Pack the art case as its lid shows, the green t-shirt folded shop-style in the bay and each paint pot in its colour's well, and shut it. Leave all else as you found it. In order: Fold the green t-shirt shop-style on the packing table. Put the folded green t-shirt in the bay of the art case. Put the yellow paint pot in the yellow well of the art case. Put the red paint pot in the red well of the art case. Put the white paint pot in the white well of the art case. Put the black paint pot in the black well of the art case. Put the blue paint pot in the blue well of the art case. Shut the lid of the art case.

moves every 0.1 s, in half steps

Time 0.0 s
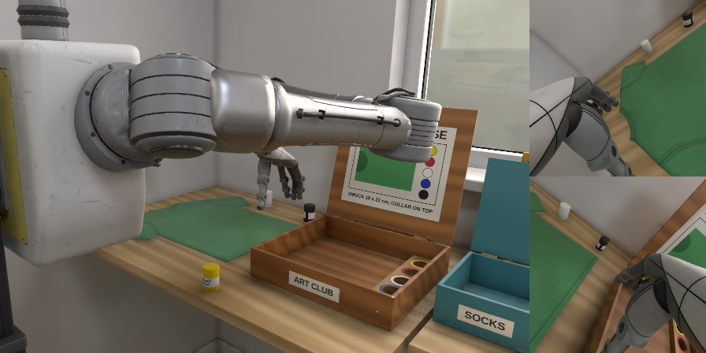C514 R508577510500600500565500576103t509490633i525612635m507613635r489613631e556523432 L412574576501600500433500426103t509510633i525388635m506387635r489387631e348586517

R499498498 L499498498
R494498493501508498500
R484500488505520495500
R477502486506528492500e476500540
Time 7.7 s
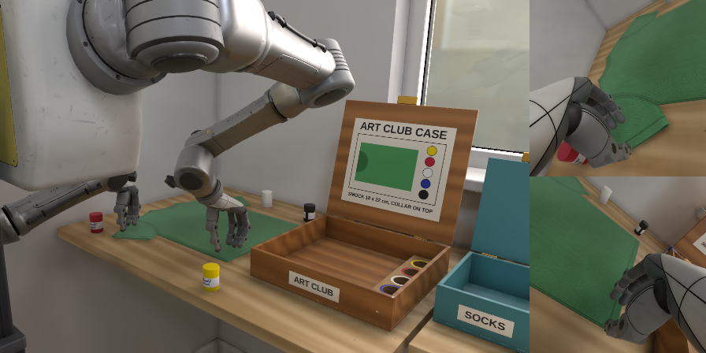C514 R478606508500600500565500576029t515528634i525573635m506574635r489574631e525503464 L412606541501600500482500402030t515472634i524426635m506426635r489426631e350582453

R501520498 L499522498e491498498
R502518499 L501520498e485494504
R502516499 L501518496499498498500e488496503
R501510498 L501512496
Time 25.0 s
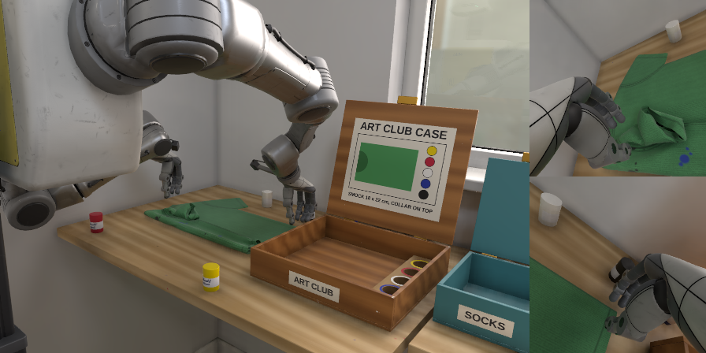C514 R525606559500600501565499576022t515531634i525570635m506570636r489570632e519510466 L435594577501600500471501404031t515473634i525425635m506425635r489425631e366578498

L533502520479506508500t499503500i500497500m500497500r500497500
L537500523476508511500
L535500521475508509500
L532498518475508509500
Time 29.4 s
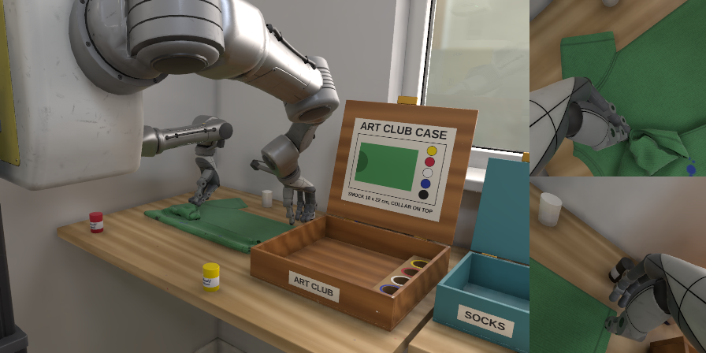C514 R525607559500600501565499576022t515531634i525570635m506570636r489570632e519510466 L452607591458573446453432444000t518452634i525446636m507452634r489449631e407546535

L508502514505506496500t505463479i493524488m498508495
Lt500502500i499502499m499495501r500498500
Li499500499m499493501r500496500
Li499500499
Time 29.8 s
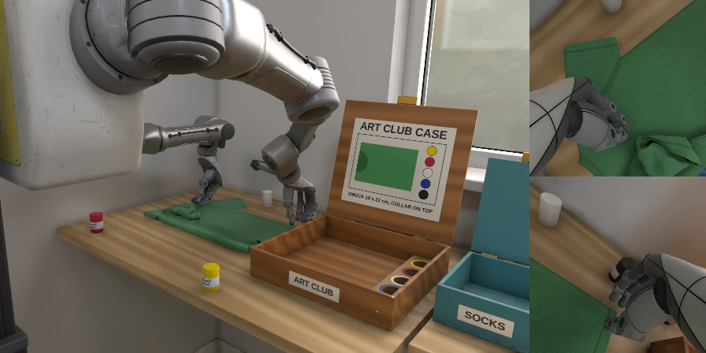C514 R525607559500600501565499576022t515531634i525570635m506570636r489570632e519510466 L453607594457575449450433444000t518453634i526444636m506449634r489447631e408545536

Lt502484494i497510496m500500499
Lt505464480i494522489m500508495
Lt505463480i494523489m499509495
Lt503475488i495518492m499506498
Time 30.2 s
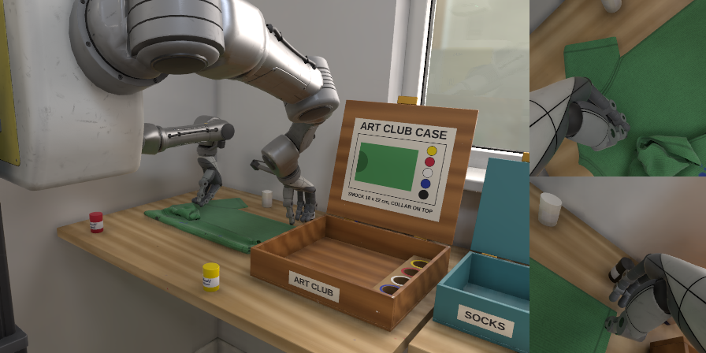C514 R525607559500600501565499576022t515531634i525570635m506570636r489570632e519510466 L453607594457575449450434444000t519449633i526443636m507449633r489445631e408545536

Lt502478489i495517492m499504498
Lt501487494i495513494m501498501
Lt500491496i495511496m501497501
Lt501484492i496517493m501500500
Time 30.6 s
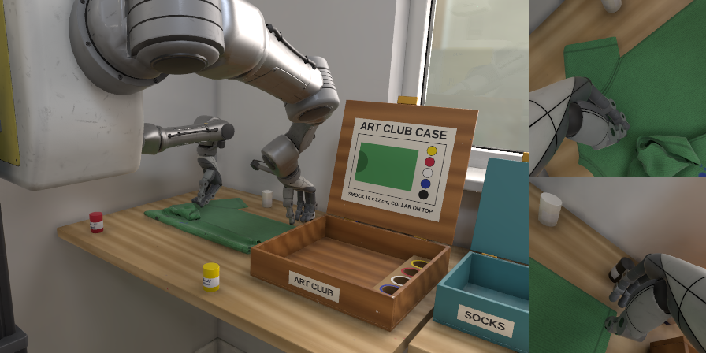C514 R525607559500600501565499576022t515531634i525570635m506570636r489570632e519510466 L453607594457575449450434444000t519447632i526441637m506451632r489445631e408545536

Lt502482492i495518493m500501500
Lt501485493i496516493m500501500
Lt501487494i497515494m500499500
Lt500491496i498513495m500498501
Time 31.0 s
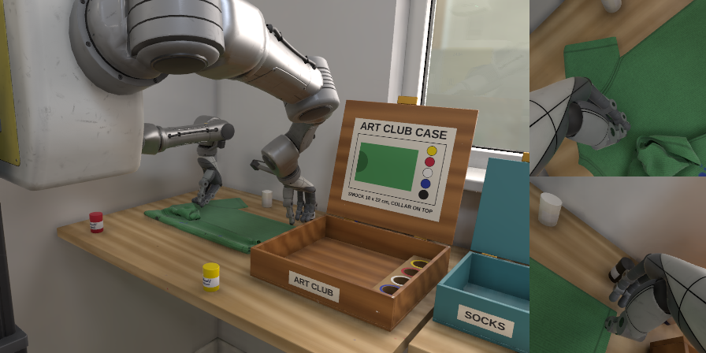C514 R525607559500600501565499576022t515531634i525570635m506570636r489570632e519510466 L453607594457575449450434444000t519448632i526441637m506451633r489445631e408545536

Lt501489495i495513495m500499501
Lt501485493i495515494m500501500
Lt501485493
Lt501488494i496514494m500499500
Lt501489495
Lt501485494i495516494m499500500
Lt503475487i495522491m500503499
Lt502478489i495521491m500502499
Lt500492496i498514495m500498501
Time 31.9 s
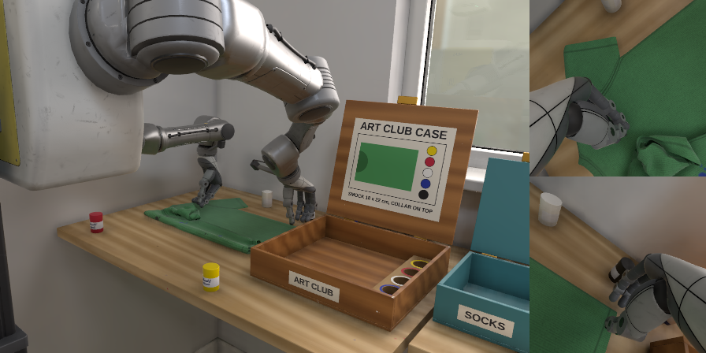C514 R525607559500600501565499576022t515531634i525570635m506570636r489570632e519510466 L453607594457575449450434444000t519446632i528442637m506452632r489445631e408545536

Lt500496498i498511496m500496502
Lt500492497i494511496m500498501
Lt501483492i495516493m500501499
Lt501484493m500501500
Lt501489495i496514494m500499500
Lt501487494i495515494m500499500
Lt501487494
Lt501482492i495518493m500501500
Lt502482491i495519492m500502500
Lt501485493i495517493m500501500
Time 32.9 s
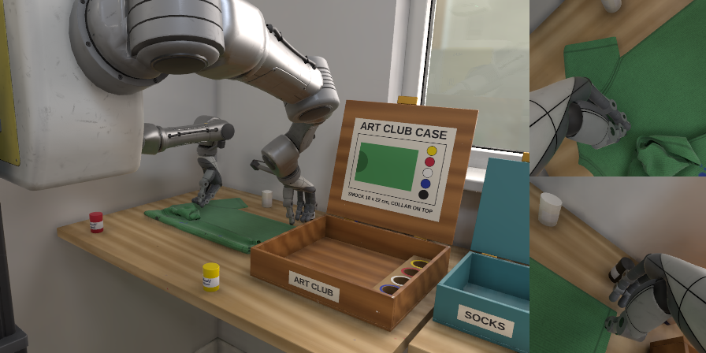C514 R525607559500600501565499576022t515531634i525570635m506570636r489570632e519510466 L453607594457575449450434444000t519446632i527441637m506451632r489445631e408545536

Lt500493497i495512496m500498501
Lt500493497
L498494494t500493497i496513495
L497484490507498496500t499498498i498506497m501494501r500496500
L497474488512496490500t497511501i499497498m501487502r500491500
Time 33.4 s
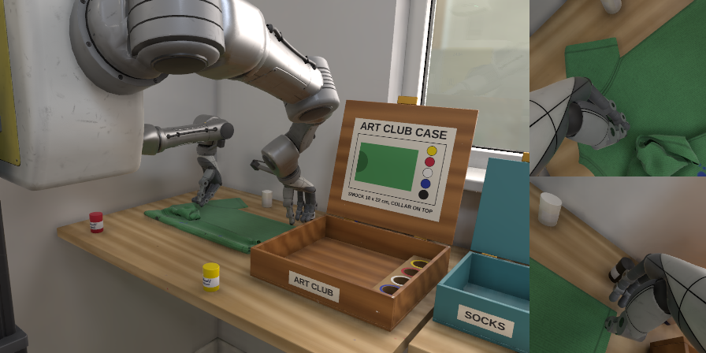C514 R525607559500600501565499576022t515531634i525570635m506570636r489570632e519510466 L453606593458576450450435443000t519448632i526441637m506450632r489444631e406547535

L496470485515494487500t496521502i500488500m501483503r500486500
L497472482515492487500t496523502i500489499m500486502r500490500
L497478482515492487500i499491499m500488501r500491500
L497482482515492487500t499506500i499496499r500495500
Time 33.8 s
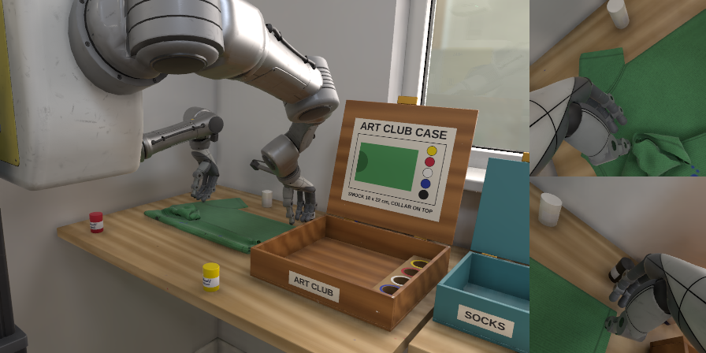C514 R525606559500600501565499576022t515531634i525570635m506570636r489570632e519510466 L453601591469585458447448433021t515469634i526430635m506433634r489431631e396555530

L495486483515492487500
L495490483515494487500
L495494483516494489500
L495498483516494489500
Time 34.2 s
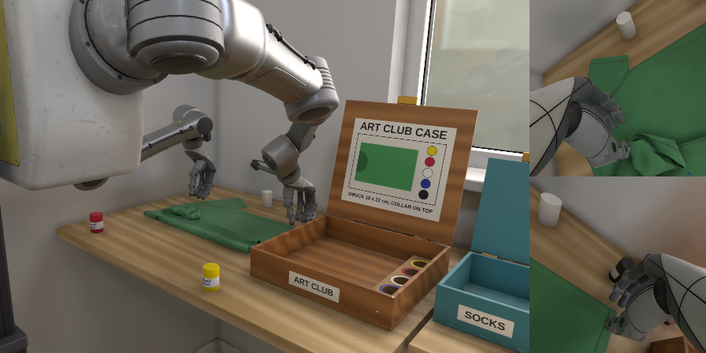C514 R525606559500600501565499576022t515531634i525570635m506570636r489570632e519510466 L453599589479592468447462425026t515471634i525428635m507428635r489427631e389562524

L495502481516496489500
L495504481518496489500
L493504481518494489500
L493506483516494489500
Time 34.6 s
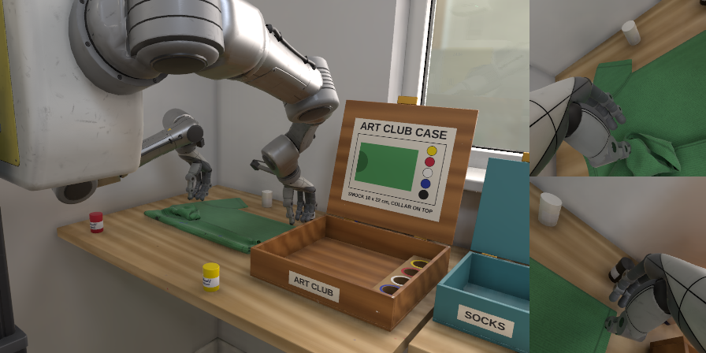C514 R525606559500600501565499576022t515531634i525570635m506570636r489570632e519510466 L452600586488597480447477418026t515471634i525428635m507428635r489427631e382569516

L494512487516496489500
L497518488514498490500
L497532488512498492500
L497546490511500495500
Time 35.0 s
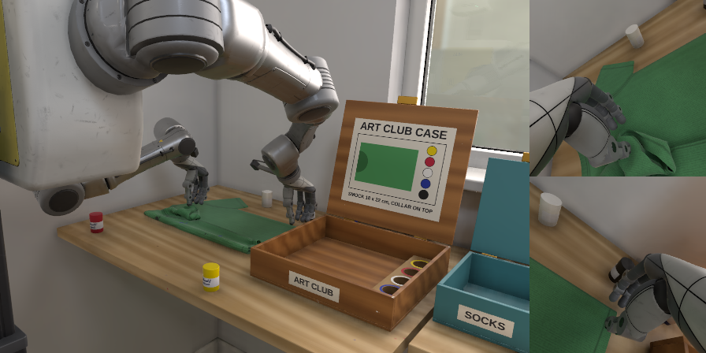C514 R525606559500600501565499576022t515531634i525570635m506570636r489570632e519510466 L451604584495599490448489415026t515471634i525428635m507428635r489427631e377574508

L498536494505500496500
hold
hold
hold
Lt500497500i500502500m500502500r500502500
